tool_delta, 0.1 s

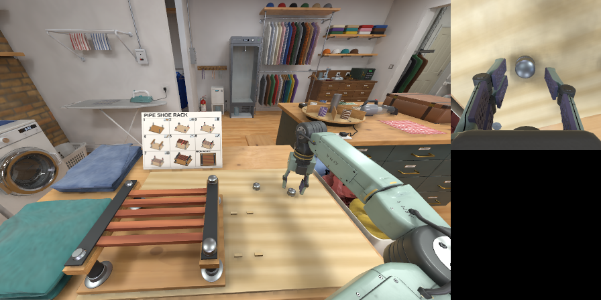R 281 454 452, 0 100 0, -95 0 33, 54. Base. Camera 510, 0 52 85, 100 0 0

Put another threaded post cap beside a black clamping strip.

R500499516500500500500
